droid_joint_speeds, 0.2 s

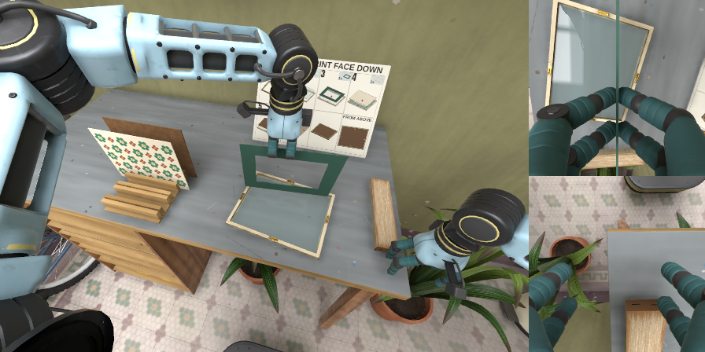R joints 57 70 -72 123 74 -86 -38, 387 -263 915, 0 0 -100, 0 100 0, 80, tips 19 -48 131, 19 48 131, -19 48 131, -19 -48 131. L joints 117 24 -111 92 -74 78 69, 513 73 1080, 16 3 -99, 98 10 16, 0, tips 19 6 130, 19 -6 129, -19 -6 130, -19 7 130. Torso joints 736. Base. Head 14 49. Camera 130 17 1434, 64 16 -75, 25 -97 0

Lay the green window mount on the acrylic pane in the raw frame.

[0.00, 0.00, 0.00, 0.00, 0.00, 0.00, 0.00, 0.29, 0.000, 0.000, 0.000, 0.000, 0.000, 0.000, 0.000, 0.000, 0.000, 0.000, 0.000, 0.000, -0.05, -0.02, -0.02, -0.01, -0.06, -0.07, 0.03, 1.00, 0.000, 0.000, 0.000, 0.000, 0.000, 0.000, 0.000, 0.000, 0.000, 0.000, 0.000, 0.000, 0.000, 0.000, 0.000, 0.00, 0.00, 0.00]
